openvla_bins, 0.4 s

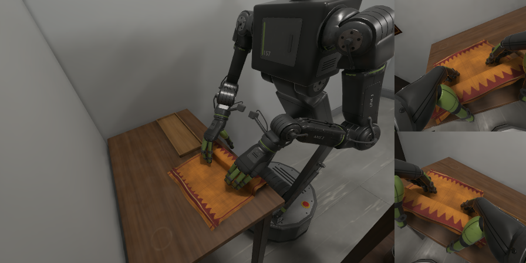R 95 88 744, 31 89 35, -83 43 -36, 96, tips 15 -12 123, 21 106 124, 4 107 125, -13 103 122, -28 104 102. L 154 143 656, -3 61 79, 83 -43 37, 96, tips 15 13 123, 21 -106 124, 4 -107 125, -13 -102 122, -28 -103 103. Base. Camera 549, -14 -79 -60

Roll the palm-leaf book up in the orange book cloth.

125 128 127 128 127 128 255 128 128 128 128 128 128 128 128 128 129 130 127 128 128 128 130 126 128 128 128 128 255 128 128 128 128 128 128 128 128 128 128 126 128 128 128 128 128 128 128
